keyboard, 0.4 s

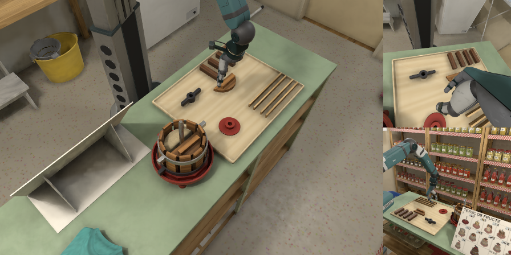R 103 824 769, -23 86 -45, 5 48 88, 17, tips 15 25 125, 15 69 125, 7 44 74. Base. Camera 992, 0 83 56, 100 0 0

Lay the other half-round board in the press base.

> d23 f17 w59 i13 q25 j4 thumb 0 -1 0
